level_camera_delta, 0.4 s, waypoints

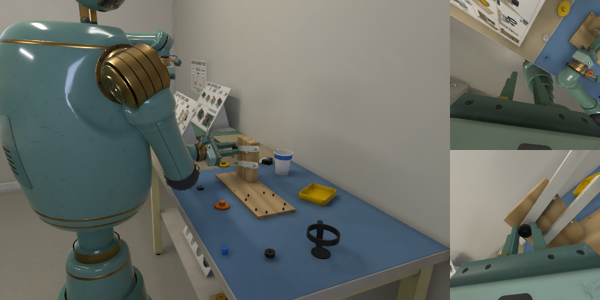R 41 359 1160, 92 -1 39, 34 50 -79, 25. L -240 186 1266, 0 100 0, 64 0 -77, 32. Base. Camera 486, 1 30 95, 100 -2 0

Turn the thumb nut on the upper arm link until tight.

R499501499468500487515 L501500500500500500500 B500500500
